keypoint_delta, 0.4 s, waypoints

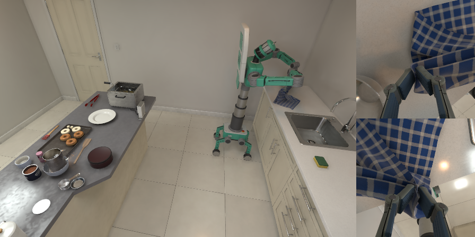R 1230 937 1890, 1 100 0, -71 0 -70, 6. L 1401 928 2064, 15 98 -16, -71 0 -71, 4. Base. Camera 1107, 1 58 81, 100 -1 0

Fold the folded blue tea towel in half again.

R494493508496500498503500504 L494493507503500505496500499 B500500500
